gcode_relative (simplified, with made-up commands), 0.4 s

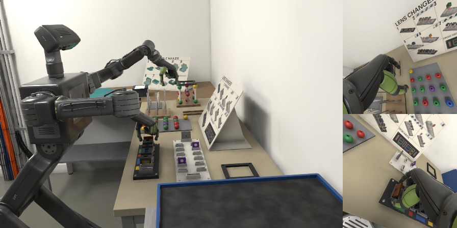R 368 85 54, 0 1 -100, 99 12 0, 35, tips 15 12 124, 15 81 125, 6 43 70, -10 41 61, -22 40 55. L 441 431 238, 0 -1 -100, -91 -41 0, 37, tips 15 -11 124, 15 -82 125, 7 -44 74, -10 -40 66, -22 -39 59. Base. Camera 621 -1191 558, -11 95 -29, 99 9 -6

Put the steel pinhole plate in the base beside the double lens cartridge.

T1 G91 G1 X39.7 Y17.2 Z43.6 A0.0 B0.0 C0.0 S35.6
T1 M100 (middle) 0.0 -0.4 1.6
T1 M100 (ring) 0.1 0.0 1.5
T1 M100 (little) -0.5 0.0 1.5
T2 G91 G1 X0.0 Y0.0 Z0.0 A0.0 B0.0 C0.0 S37.4
